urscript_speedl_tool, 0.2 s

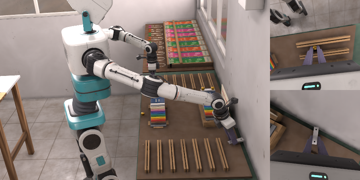R 401 1011 1366, 36 92 11, 30 0 -95, 21. L 47 1011 2003, 0 100 0, 5 0 100, 17. Base. Camera 1039, -3 46 89, 100 7 0

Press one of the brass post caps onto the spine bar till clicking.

speedl(in_tool([0.000, -0.004, -0.038, 0.00, 0.00, 0.00]), a=5) # right
rq_move(254) # right
speedl(in_tool([0.000, -0.001, -0.043, 0.00, 0.00, 0.00]), a=5) # left
rq_move(255) # left
set_base([0.000, 0.000, 0.00])
